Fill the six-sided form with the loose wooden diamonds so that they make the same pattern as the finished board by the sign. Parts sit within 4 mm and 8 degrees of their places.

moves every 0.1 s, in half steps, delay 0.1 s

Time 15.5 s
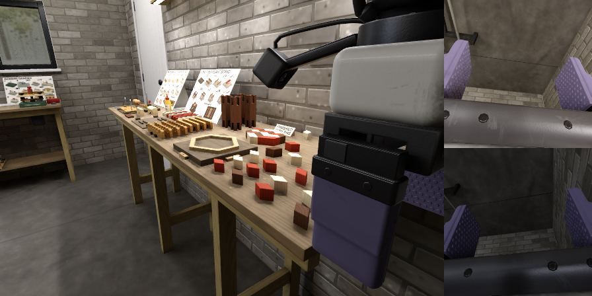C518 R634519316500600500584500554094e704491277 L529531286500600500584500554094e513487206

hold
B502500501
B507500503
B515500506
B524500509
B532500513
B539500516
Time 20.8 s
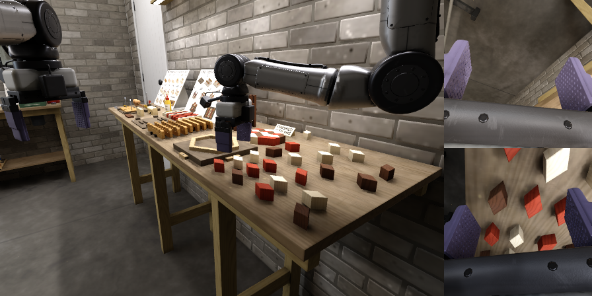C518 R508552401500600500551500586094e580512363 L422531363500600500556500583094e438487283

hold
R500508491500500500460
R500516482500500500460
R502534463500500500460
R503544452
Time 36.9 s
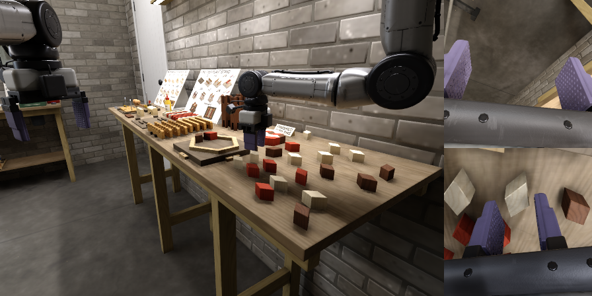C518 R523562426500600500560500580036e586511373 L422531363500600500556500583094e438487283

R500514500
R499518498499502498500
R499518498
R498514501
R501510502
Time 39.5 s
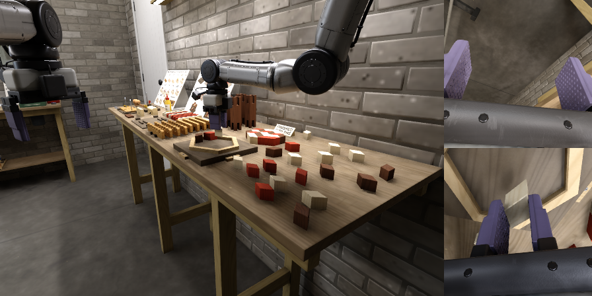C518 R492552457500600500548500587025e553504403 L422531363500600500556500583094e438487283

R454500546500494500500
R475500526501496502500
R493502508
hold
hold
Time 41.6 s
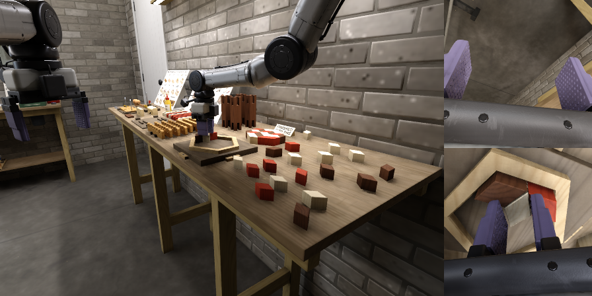C518 R484560465500600500546500589037e543498410 L422531363500600500556500583094e438486283

hold
R502494499
R505488497
R521476489500504500500
R541466479500508500500
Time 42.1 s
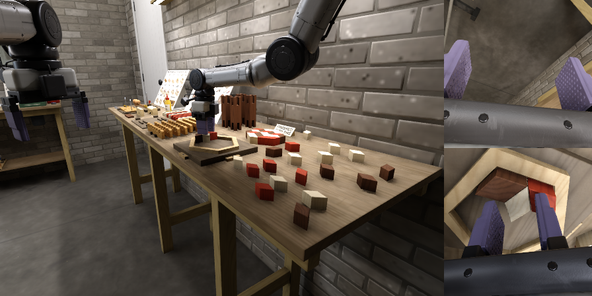C518 R485558464500600500546500589037e544499410 L422531363500600500556500583094e438486283

R570470465499510498500
R588482456499510498500
R599496448500510500500
R601504447500512500500
R601514447500512500500e589524436
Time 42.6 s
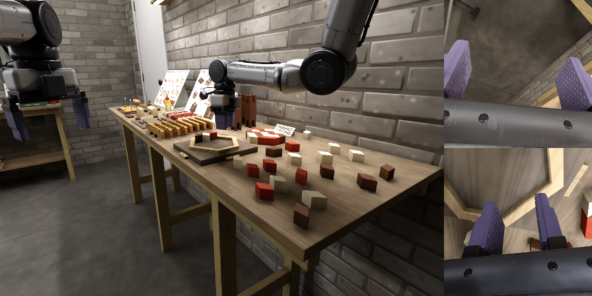C518 R507553453500600500555500584037e567508397 L422531363500600500556500583094e438486283

R599520448500512500500e583518434
R599526448499512498500e583510434
R599528448499512498500e581502435
R592526452500510500500
R581524457500510500500
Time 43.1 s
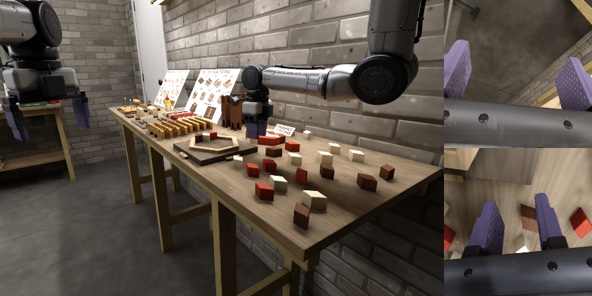C518 R532559439500600500563500578037e588510380 L422531363500600500556500583094e438486283

R557516471500510500500
R530510485
R511504495
hold
hold
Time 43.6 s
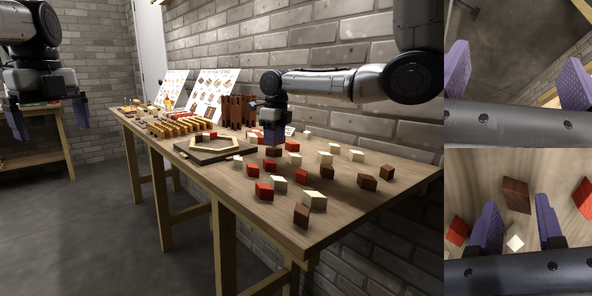C518 R540562435500600500566500575037e594509374 L422531363500600500556500583094e438487283

hold
R500506500
R500514500
R500520500
R500520500
R500516500
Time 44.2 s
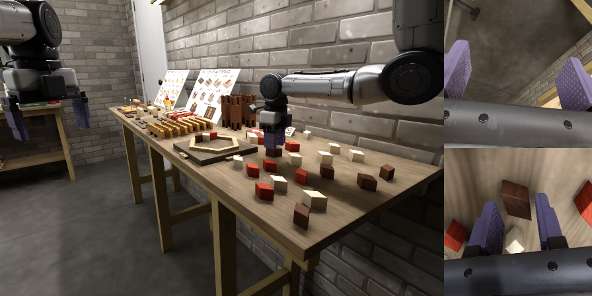C518 R540565435500600500566500575037e594509374 L422531363500600500556500583094e438487283

R500510500500502500500
hold
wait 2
R500500500500500500464
hold
hold
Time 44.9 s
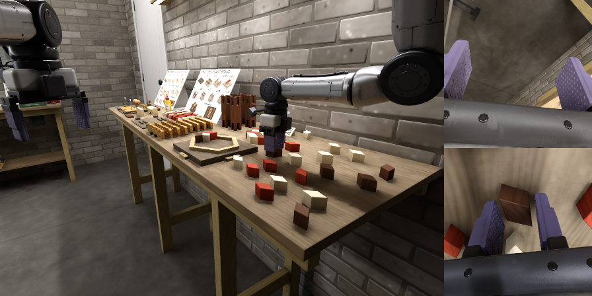C518 R540566435500600500567500574037e593509374 L422531363500600500556500583094e438487283

hold
hold
hold
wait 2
R500494500
R498482501500498500500
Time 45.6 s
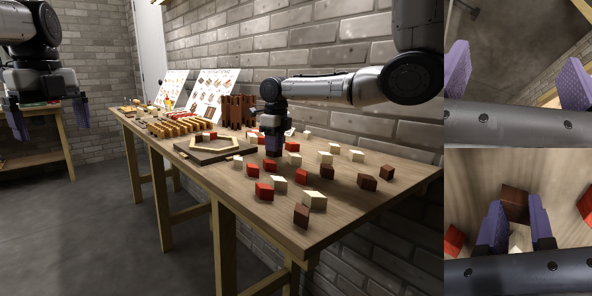C518 R540566435500600500567500574025e593509374 L422531363500600500556500583094e438487283

R493462504500490500500
R483438511500480500500
R470434520500470500500
R455450527498464501500
R447472529497460499500
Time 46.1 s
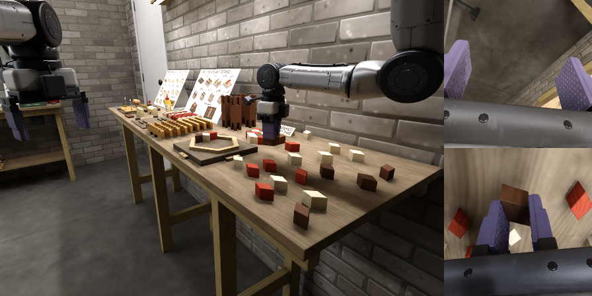C518 R535554438500600501554500584025e593508382 L422531363500600500556500583094e438487283

R445488532500460500500
R445498532500462500500
R445500532500462500500
R445500532500460500500
R445498532501460502500e457490548
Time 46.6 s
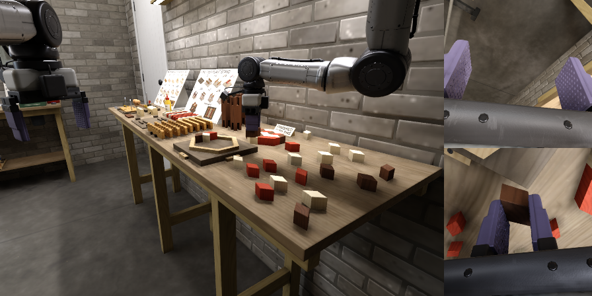C518 R521552446500600500522500598025e585506398 L422531363500600500556500583094e438487283

R445500532501462502500e454490543
R445500532500462500500
R445500532500460500500
R445500532500460500500
R445500532501460502500
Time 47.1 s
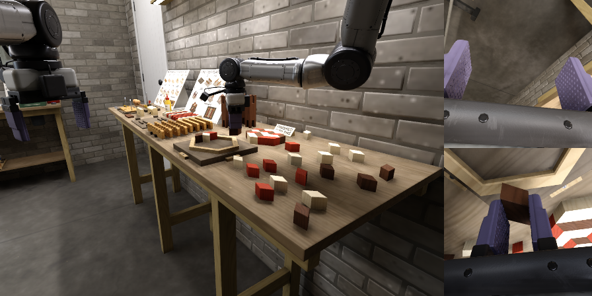C518 R507552454500600500486500599025e573502409 L422531363500600500556500583094e438486283

R445500532501462502500
R446502531500462500500
R449502528500462500500
R460500522500466500500
R476500514500474500500
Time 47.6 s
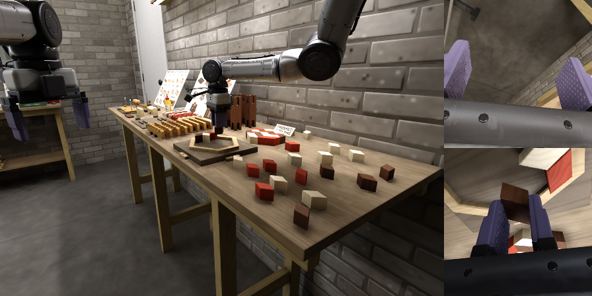C518 R494553462500600500454500589025e561497418 L422531363500600500556500583094e438486283

R490500507500486500500
R498500501500494500500
hold
R500500500
hold
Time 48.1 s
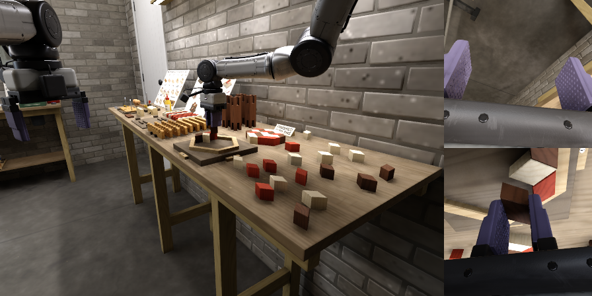C518 R492553464500600500445500584025e559496419 L422531363500600500556500583094e438486283

R500504500
R498508501
R498514501
R496516502
R496518504
R496518504
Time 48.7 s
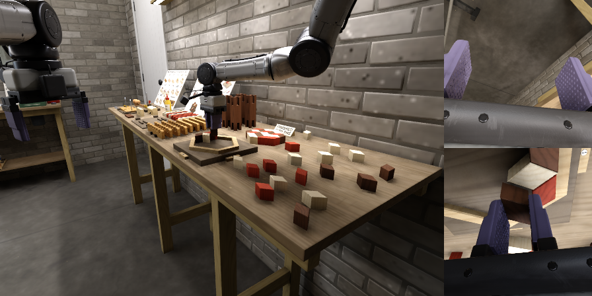C518 R491556464500600500446500584025e558496419 L422531363500600500556500583094e438486283

R497520504
R499518503
R499512503
R499508503
R498504501500500500515
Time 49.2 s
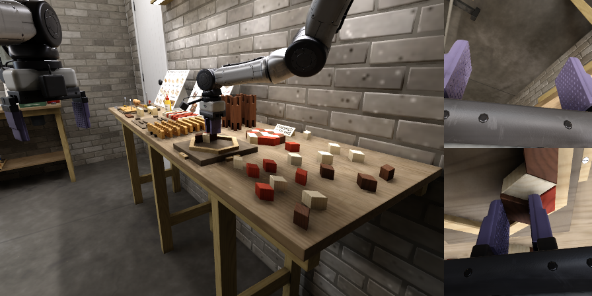C518 R491560465500600500446500584025e555496419 L422531363500600500556500583094e438486283

R500502500500500500512
hold
hold
hold
hold
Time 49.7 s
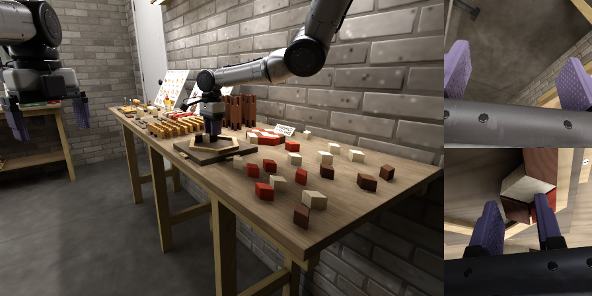C518 R491560465500600500446500584037e555496419 L422531363500600500556500583094e438486283

R500496500
R502492499500502500500
R512482492500510500500
R528470479500520500500
R553468462500530500500
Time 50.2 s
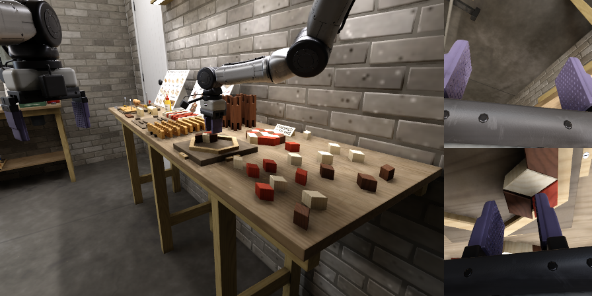C518 R493556463500600500451500587037e560497418 L422531363500600500556500583094e438486283

R573476445500536500500e588532456
R588488434500538500500e596534441
R592498429500540500500
R593502431500540500500
R593506431498540501500
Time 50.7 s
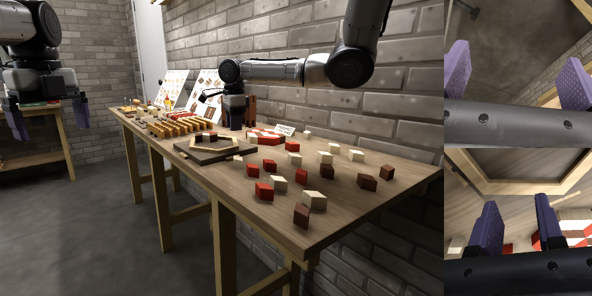C518 R514553447500600501483499599037e583504404 L422531363500600500556500583094e438487283

R592510429497540499500
R592518429499540498500
R593524431499540498500e574502407
R594528428500540500500
R589526433500540500500
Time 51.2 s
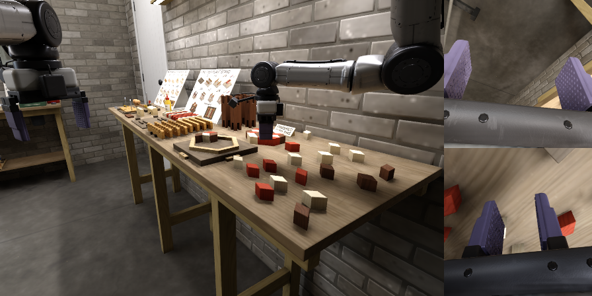C518 R535557431500600500515500599037e600505387 L422531363500600500556500583094e438487283

R581524439500538500500
R563520453500532500500
R541514470500524500500
R518506487500516500500
hold
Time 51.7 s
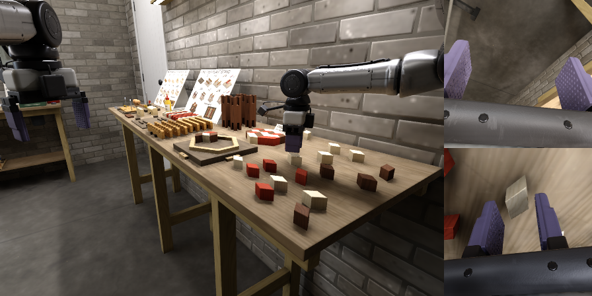C518 R551561418500600500543500590037e612502365 L422531363500600500556500583094e438487283

hold
hold
R502508499499498498500
R501516497
R501520497500498500500
R502518499
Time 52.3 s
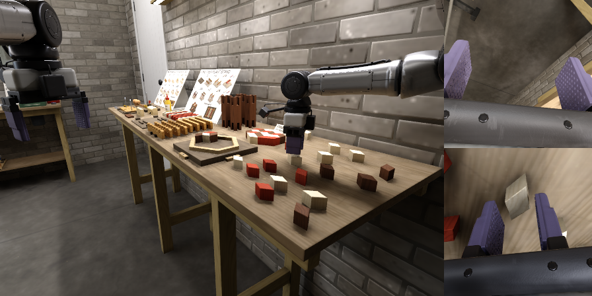C518 R551564418500600500543500590037e611502365 L422531363500600500556500583094e438487283

R502514499500498500500
R500510500
hold
hold
hold
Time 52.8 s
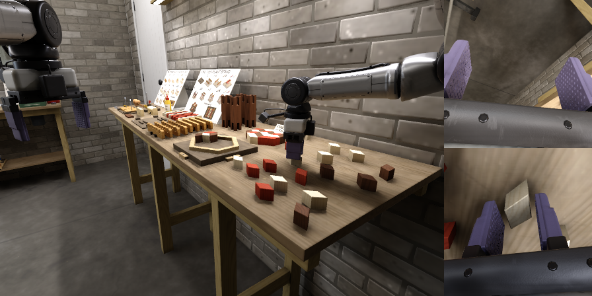C518 R551566418500600500542500591037e611503365 L422531363500600500556500583094e438487283

R500500500500500500464
hold
hold
hold
hold
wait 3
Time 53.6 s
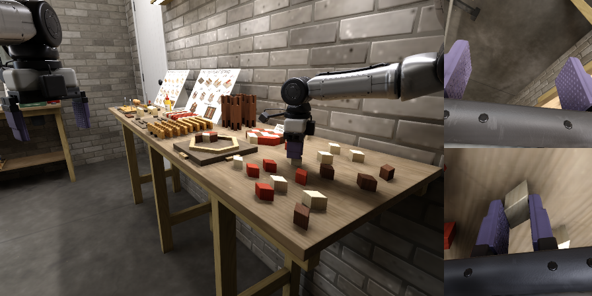C518 R551566418500600500542500591025e611503365 L422531363500600500556500583094e438487283

R500494500
R498484501
R491462509
R475438521e487506518
R454432538500502500500
R433450554
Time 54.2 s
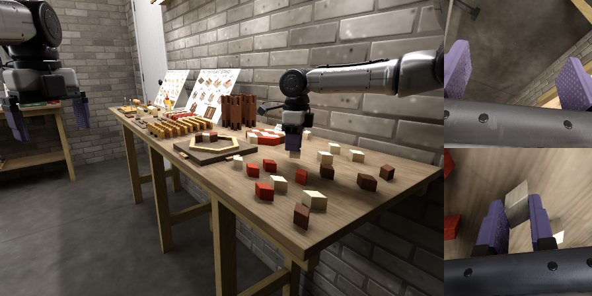C518 R548557421500600500542500591025e609504369 L422531363500600500556500583094e438486283

R422472564500502500500
R420488567
R420496569
R420500567500502500500
R418500568
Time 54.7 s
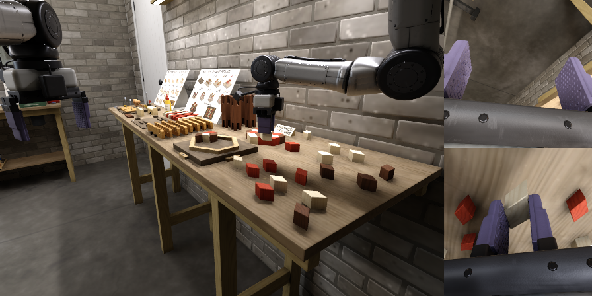C518 R529552437500600500543500590025e589508387 L422531363500600500556500583094e438486283

R418500568
R419500570501502502500
R420502567
R422502564
R427500559
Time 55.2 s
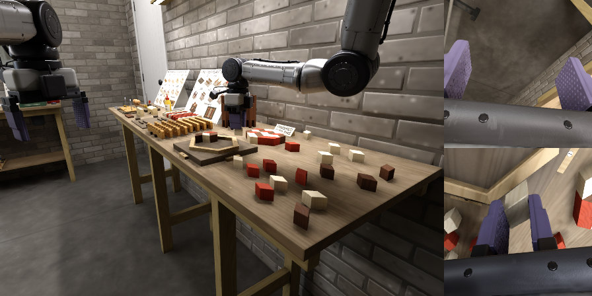C518 R508553455500600499545500589025e567506403 L422531363500600500556500583094e438486283

R444500548502502499500
R465500529
R484502513
hold
hold
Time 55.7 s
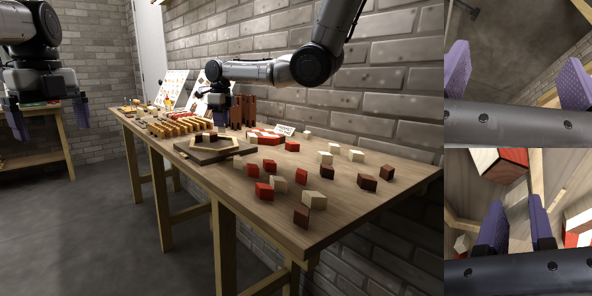C518 R498553464500600500545500589025e558502409 L422531363500600500556500583094e438486283

hold
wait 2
R502506499
R502514499
R500518500
R497518504
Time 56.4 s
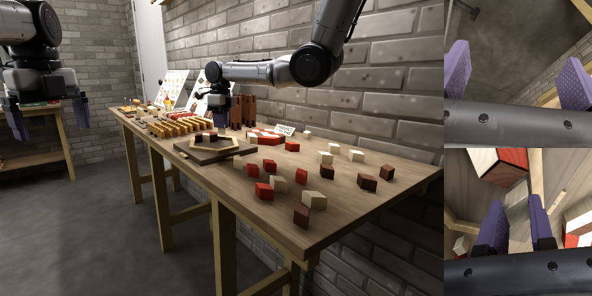C518 R498555464500600500545500589025e558502408 L422531363500600500556500583094e438486283

R495518507
R494518505
R497516504
R499512503
R499508503
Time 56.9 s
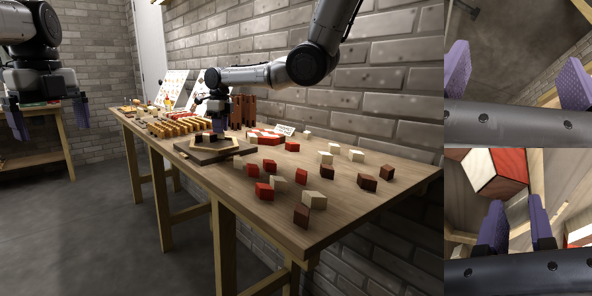C518 R497559465500600500545500589025e556502409 L422531363500600500556500583094e438486283

R498506501500500500515
R498504501500500500512
hold
hold
hold
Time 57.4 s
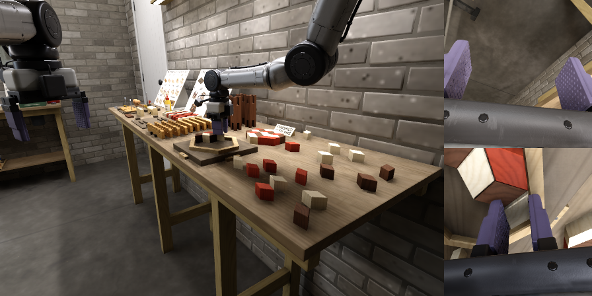C518 R497560466500600500546500589028e555501409 L422531363500600500556500583094e438486283

hold
R502498499
R502494499
R505488497
R521476487e523512484
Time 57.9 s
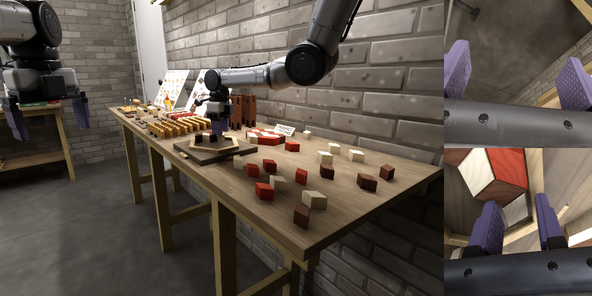C518 R497559465500600500545500589037e556502409 L422531363500600500556500583094e438486283

R544466476
R570472461
R589482451500498500500
R598494442
R603500442
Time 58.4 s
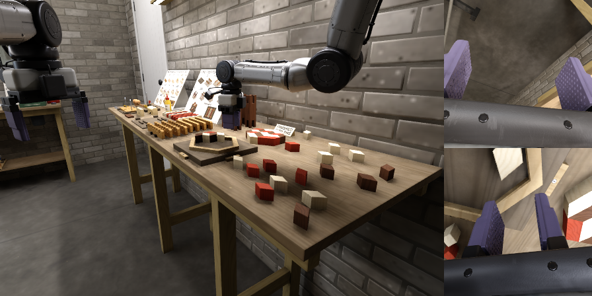C518 R512553456500600501545499589037e575507399 L422531363500600500556500583094e438487283

R603502442497498499500
R603502442
R601502443500498500500
R601506443500498500500e591486432
R601512443
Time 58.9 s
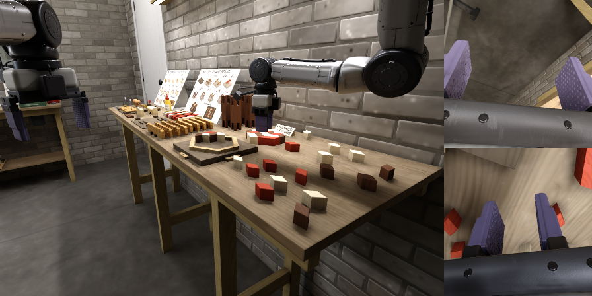C518 R538553441500600501543500590037e600506383 L422531363500600500556500583094e438486283

R598520442
R601526443500498500500
R599528444
R594526446
R582522454500498500500e553466445
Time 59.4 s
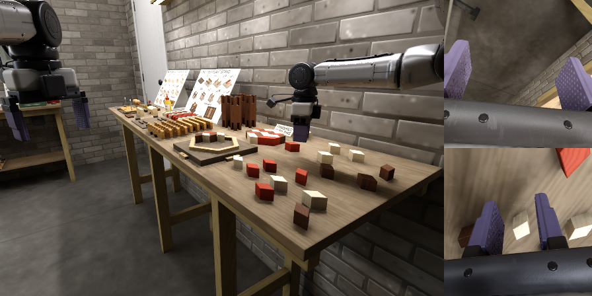C518 R561558427500600500542500591037e617499369 L422531363500600500556500583094e438486283

R558516469
R531510482
R511502495
hold
R500500500
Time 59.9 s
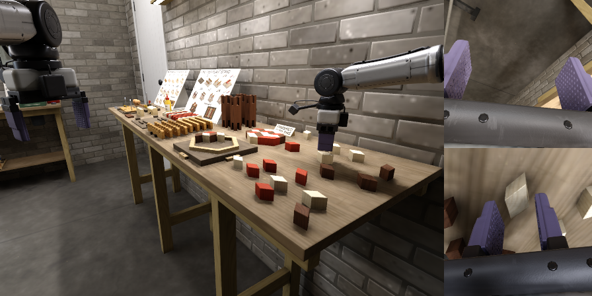C518 R574561420500600500541500591037e625493360 L422531363500600500556500583094e438487283

hold
R500502500
R499508498
R499514498
R501518497500498500500
R502518499
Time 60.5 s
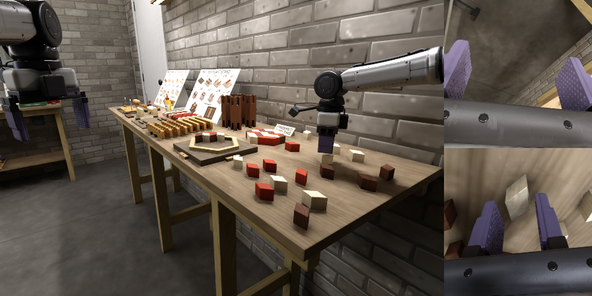C518 R574564420500600500541500591037e624494360 L422531363500600500556500583094e438487283

R500516500
R498510501
hold
hold
R502500499500500500464
hold
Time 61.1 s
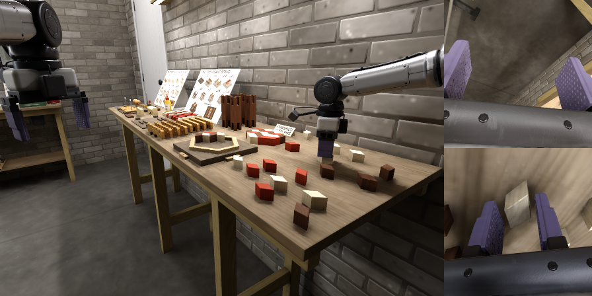C518 R574566420500600500541500591037e624494360 L422531363500600500556500583094e438487283

hold
hold
hold
hold
R500498500
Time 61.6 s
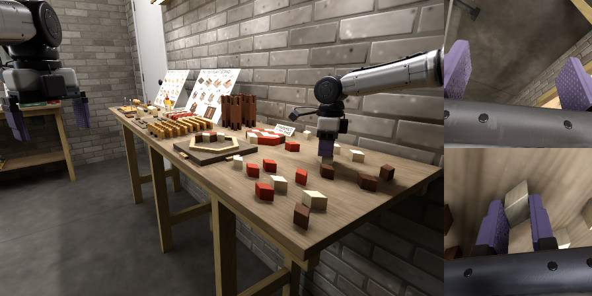C518 R574566420500600500541500591025e624494360 L422531363500600500556500583094e438487283

R498490501
R495476503
R481450512
R462432523500502500500
R437438539
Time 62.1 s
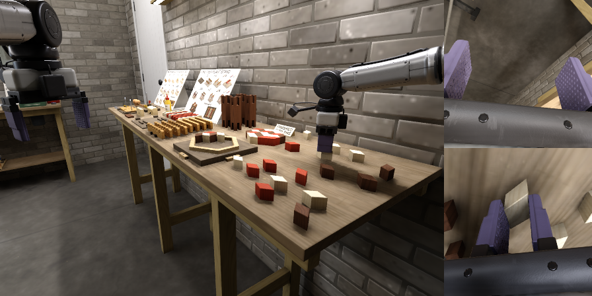C518 R572559421500600500541500591025e624494363 L422531363500600500556500583094e438487283

R420460545
R411482549499502498500e428542563
R410494552e420540560
R408500553500502500500
R408500553
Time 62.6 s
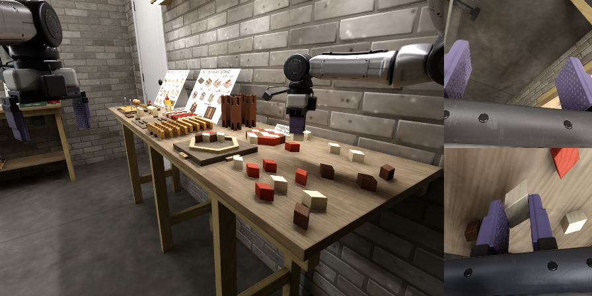C518 R551552433501600500542500591025e608503378 L422531363500600500556500583094e438486283

R410500552501502502500
R409500550
R409500550500502500500
R407500551
R408500553500502500500
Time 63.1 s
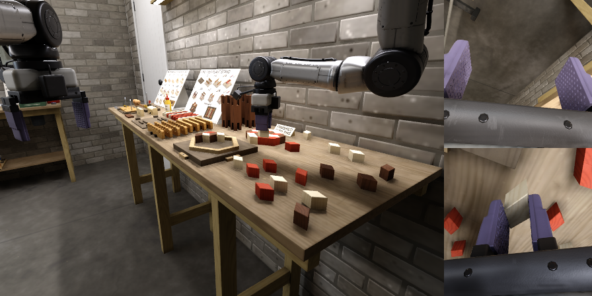C518 R528552447500600500544500590025e586507394 L422531363500600500556500583094e438487283

R411502551
R416502547501502502500
R425500542
R449500528
R472500516
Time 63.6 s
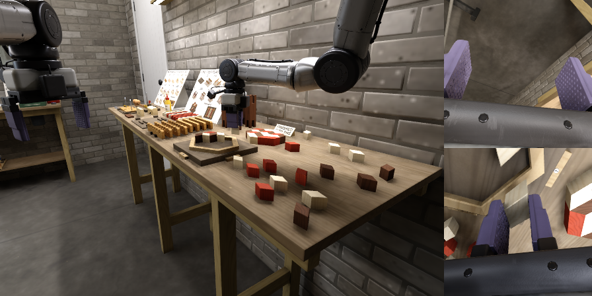C518 R507553459500600500545500589025e566505405 L422531363500600500556500583094e438487283

R491502504
hold
R500500500
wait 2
R501506502500502500500
R501512502
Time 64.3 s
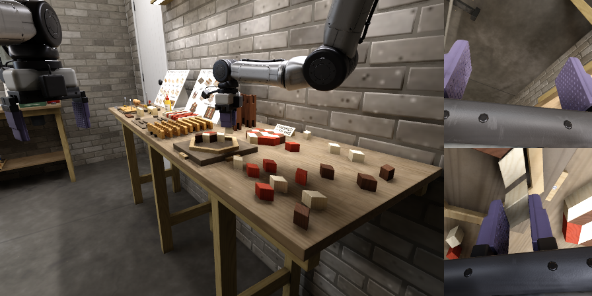C518 R505553461500600500545500589025e565504406 L422531363500600500556500583094e438486283

R499516503
R497518504
R496520504
R496520504
R497516504
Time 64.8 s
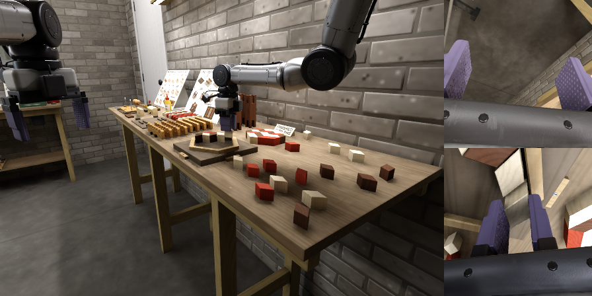C518 R504557462500600500546500589025e563504406 L422531363500600500556500583094e438487283

R499512503
R501508502
R500506500500500500515
R498504501500500500511
hold
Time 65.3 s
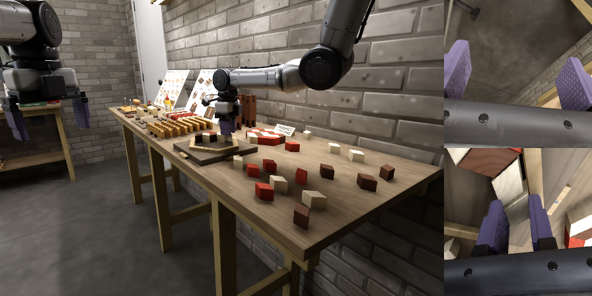C518 R504560462500600500546500589025e563504406 L422531363500600500556500583094e438486283

R500500500
hold
hold
hold
R500496500
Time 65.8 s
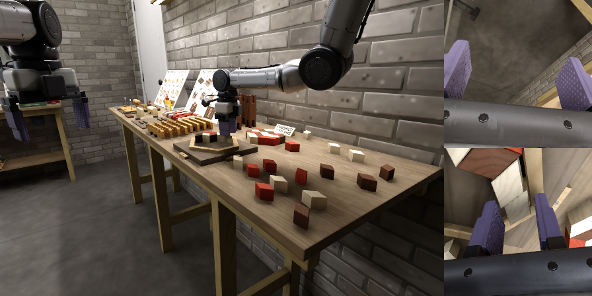C518 R504560462500600500546500589036e563504406 L422531363500600500556500583094e438486283

R502492499500502500500
R508486498500506500500
R518482496500512500500e512508487
R546482488500520500500e531514473
R571490480500528500500
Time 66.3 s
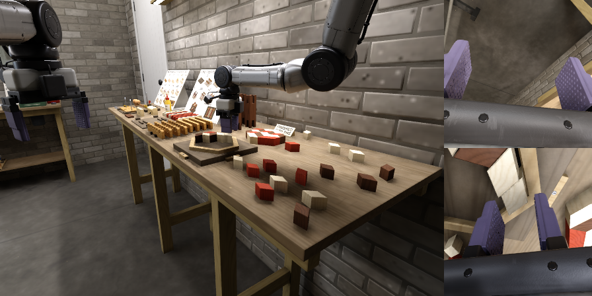C518 R506557462500600500551500586036e564505405 L422531363500600500556500583094e438487283

R594498473499532498500
R600504472500534500500
R605508472500534500500
R605512472500534500500
R605516472499534498500
